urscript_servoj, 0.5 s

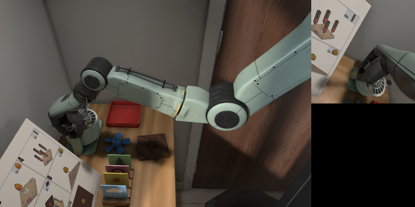R joints 9 28 78 0 -69 0, 762 -87 865, 0 0 -100, 99 -15 0, 13, tips 20 33 149, 21 79 150, 8 52 90, -13 48 79. Torso joints 661. Base. Camera 468 411 1426, 3 -76 -65, -100 -4 0
servoj([0.1565, 0.4972, 1.3550, 0.0023, -1.2106, -0.0045])
rq_move(226)
set_thumb([0.020, 0.033, 0.149])
set_index([0.021, 0.079, 0.150])
set_middle([0.008, 0.052, 0.090])
set_ring([-0.013, 0.048, 0.079])
set_torso([0.661])
set_base([0.000, 0.000, 0.0000])

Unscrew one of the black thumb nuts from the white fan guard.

servoj([0.1506, 0.4962, 1.3569, -0.0170, -1.2106, 0.0231])
rq_move(240)
set_thumb([0.019, 0.039, 0.148])
set_index([0.021, 0.075, 0.150])
set_middle([0.007, 0.052, 0.089])
set_base([0.000, 0.000, 0.0004])
